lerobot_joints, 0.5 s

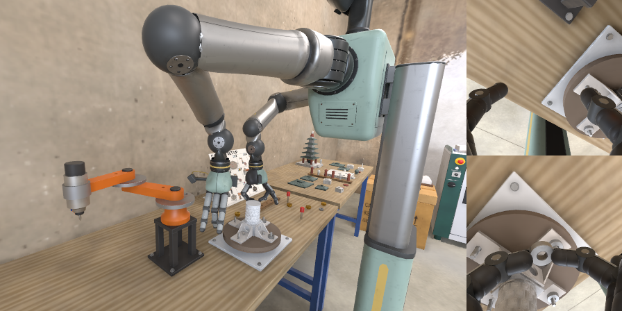R joints 81 -3 -114 97 -71 -8 -40, 348 45 126, -6 -7 -100, -64 -76 9, 16, tips 0 -20 129, 23 88 141, 0 14 131, -23 78 145. L joints 93 74 -124 135 -66 -21 -93, 304 330 180, 0 0 -100, 52 -85 0, 74, tips 0 47 145, 23 -101 131, 0 -45 146, -23 -101 131. Torso joints 882. Base. Camera -128 801 496, 62 -76 -19, -77 -64 4
{"right_j1.pos": 80.5, "right_j2.pos": -2.6, "right_j3.pos": -114.2, "right_j4.pos": 97.1, "right_j5.pos": -70.7, "right_j6.pos": -8.4, "right_j7.pos": -40.1, "right_grip.pos": 13, "right_thumb_x.pos": 0.0, "right_thumb_y.pos": -19.8, "right_thumb_z.pos": 128.6, "right_index_x.pos": 23.0, "right_index_y.pos": 87.6, "right_index_z.pos": 141.0, "right_middle_x.pos": 0.0, "right_middle_y.pos": 13.9, "right_middle_z.pos": 131.0, "right_ring_x.pos": -23.0, "right_ring_y.pos": 77.9, "right_ring_z.pos": 144.8, "left_j1.pos": 92.8, "left_j2.pos": 74.1, "left_j3.pos": -124.4, "left_j4.pos": 134.8, "left_j5.pos": -65.8, "left_j6.pos": -21.4, "left_j7.pos": -92.7, "left_grip.pos": 58, "left_thumb_x.pos": 0.0, "left_thumb_y.pos": 46.6, "left_thumb_z.pos": 144.8, "left_index_x.pos": 23.0, "left_index_y.pos": -100.7, "left_index_z.pos": 130.9, "left_middle_x.pos": 0.0, "left_middle_y.pos": -44.7, "left_middle_z.pos": 146.3, "left_ring_x.pos": -23.0, "left_ring_y.pos": -100.6, "left_ring_z.pos": 131.0, "t1.pos": 882.1, "forward.pos": 0.0, "left.pos": 0.0, "turn_left.pos": 0.0}

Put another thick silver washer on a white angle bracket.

{"right_j1.pos": 80.0, "right_j2.pos": -18.4, "right_j3.pos": -117.9, "right_j4.pos": 73.4, "right_j5.pos": -68.2, "right_j6.pos": -0.3, "right_j7.pos": -64.5, "right_grip.pos": 1, "right_thumb_x.pos": 0.0, "right_thumb_y.pos": -9.9, "right_thumb_z.pos": 122.7, "right_index_x.pos": 23.0, "right_index_y.pos": 89.2, "right_index_z.pos": 140.3, "right_middle_x.pos": 0.0, "right_middle_y.pos": -1.1, "right_middle_z.pos": 121.9, "right_ring_x.pos": -23.0, "right_ring_y.pos": 78.0, "right_ring_z.pos": 144.7, "left_j1.pos": 92.8, "left_j2.pos": 73.9, "left_j3.pos": -124.3, "left_j4.pos": 134.9, "left_j5.pos": -66.0, "left_j6.pos": -21.4, "left_j7.pos": -92.4, "left_grip.pos": 59, "left_thumb_x.pos": 0.0, "left_thumb_y.pos": 47.0, "left_thumb_z.pos": 144.8, "left_index_x.pos": 23.0, "left_index_y.pos": -103.6, "left_index_z.pos": 128.0, "left_middle_x.pos": 0.0, "left_middle_y.pos": -44.1, "left_middle_z.pos": 146.3, "left_ring_x.pos": -23.0, "left_ring_y.pos": -102.8, "left_ring_z.pos": 128.9, "t1.pos": 882.0, "forward.pos": 0.1, "left.pos": -0.1, "turn_left.pos": 0.0}
